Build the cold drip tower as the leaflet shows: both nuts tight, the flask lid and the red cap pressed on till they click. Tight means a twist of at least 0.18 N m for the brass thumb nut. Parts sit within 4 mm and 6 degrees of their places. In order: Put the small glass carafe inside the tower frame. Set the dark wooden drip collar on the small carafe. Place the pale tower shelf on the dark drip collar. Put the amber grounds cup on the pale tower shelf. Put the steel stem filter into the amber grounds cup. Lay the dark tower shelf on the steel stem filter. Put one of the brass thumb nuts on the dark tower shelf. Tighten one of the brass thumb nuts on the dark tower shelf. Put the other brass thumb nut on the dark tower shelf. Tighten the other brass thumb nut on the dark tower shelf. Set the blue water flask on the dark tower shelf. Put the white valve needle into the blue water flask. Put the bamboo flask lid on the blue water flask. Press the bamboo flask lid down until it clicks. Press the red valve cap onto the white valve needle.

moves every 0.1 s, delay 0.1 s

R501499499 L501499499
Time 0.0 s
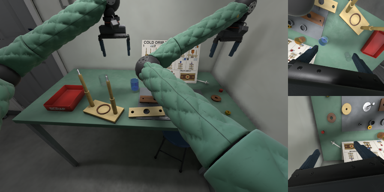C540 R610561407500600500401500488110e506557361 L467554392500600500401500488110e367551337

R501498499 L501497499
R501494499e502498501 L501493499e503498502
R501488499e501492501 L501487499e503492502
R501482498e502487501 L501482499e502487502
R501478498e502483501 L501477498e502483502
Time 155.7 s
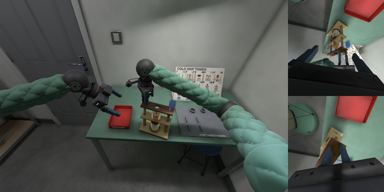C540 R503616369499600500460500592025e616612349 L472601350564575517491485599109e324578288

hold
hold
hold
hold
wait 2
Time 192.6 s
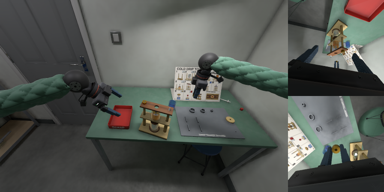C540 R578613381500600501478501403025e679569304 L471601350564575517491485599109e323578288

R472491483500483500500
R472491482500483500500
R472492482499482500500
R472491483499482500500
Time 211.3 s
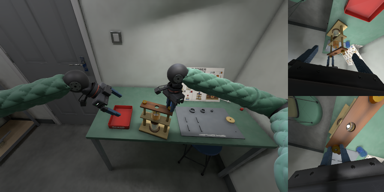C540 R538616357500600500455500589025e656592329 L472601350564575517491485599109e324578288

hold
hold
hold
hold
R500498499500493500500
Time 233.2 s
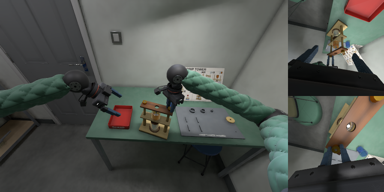C540 R538617357501600500456501590025e651605328 L472601350564575517491485599109e324578288

hold
hold
hold
hold
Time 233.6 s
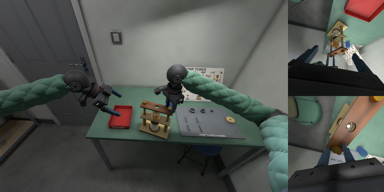C540 R538617357501600500456501590039e651606328 L472602350564575517491485599109e324578288

hold
R500498499500494500500
R500498499500477500500
R501499499500461500500
R501499499500453500500
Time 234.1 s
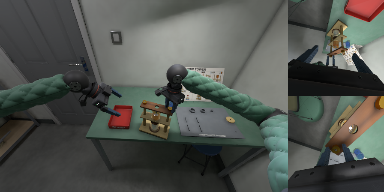C540 R538617357501600500438501578039e651605328 L472602350564575517491485599109e324578288

R500499499500452500500
R500499499500452500500
R500498499500452500500
R501498499500452500500
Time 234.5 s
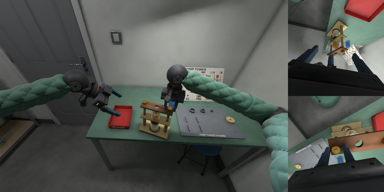C540 R538617357501600500402501521039e652602328 L472601350564575517491485599109e324578288

R500499498500452500500
R500499498500451501500
R500499499500452501500
R500498499501452500500
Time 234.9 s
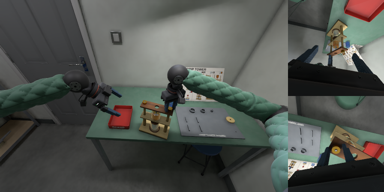C540 R537617357500600501411500454039e654600328 L472601350564575517491485599109e324578288

R500498499501453500500
R500498499500451500500
R500499499500451500500
R499499499500452500500
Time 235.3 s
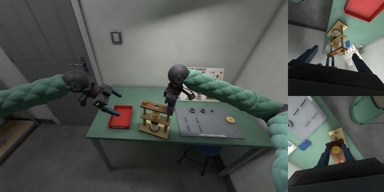C540 R537617357499600501461500408039e655598327 L472601350564575517491485599109e324578288

R500499499500452500500
R500499499501452500500
R500498499501455500500
R500498499500471500500
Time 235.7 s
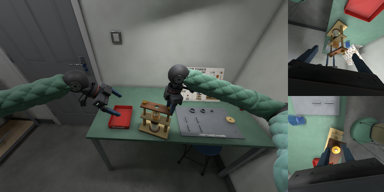C540 R537617357498600501527501404039e655596327 L472602350564575517491485599109e324578288

R500499499500488500500
R500499498500498500500
hold
hold
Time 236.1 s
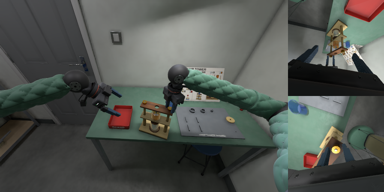C540 R537617357499600500545501410039e656595328 L472602350564575517491485599109e324578288

hold
R500499499500500500496
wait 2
R500499499500500500496
hold
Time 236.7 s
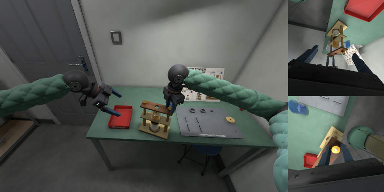C540 R537617357499600500545501410035e655595328 L472601350564575517491485599109e324578288

R500499499500500500496
hold
R500498499500500500496
hold
